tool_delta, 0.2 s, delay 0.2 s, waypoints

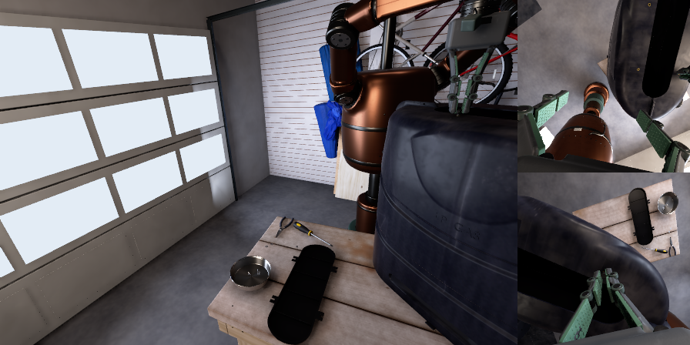R 471 122 615, 0 100 0, -88 0 48, 11. L 696 -15 783, 0 100 0, -98 0 -19, 138. Camera 1656, -4 38 92, 100 10 0

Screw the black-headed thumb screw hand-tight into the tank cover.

R500500500500500520489 L500500500
